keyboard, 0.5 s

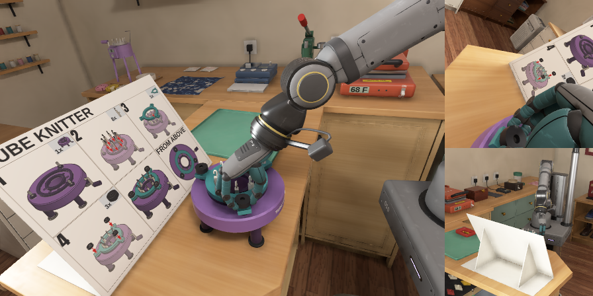R 3 307 324, 0 100 0, -99 0 -13, 19, tips 13 24 104, 18 55 105, 3 56 105. Base. Camera 425, -6 52 85, 99 11 0

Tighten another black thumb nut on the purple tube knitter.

> a1 r1 w1 e31 x15 middle 0 -1 -1
